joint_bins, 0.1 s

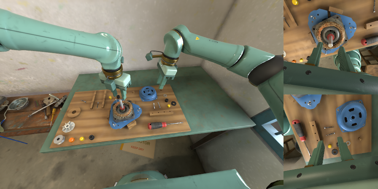R joints 96 37 -81 96 -122 110 -67, 512 -142 191, -2 15 -99, 100 3 -2, 32. L joints 125 19 -116 103 135 -83 69, 455 61 193, 1 1 -100, -49 -87 -1, 38. Torso joints 293. Base. Camera 162 -9 525, 65 -7 -75, -11 -99 0

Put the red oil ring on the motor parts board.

128 128 128 128 128 128 128 75 126 128 127 128 125 130 128 87 128 128 128 128
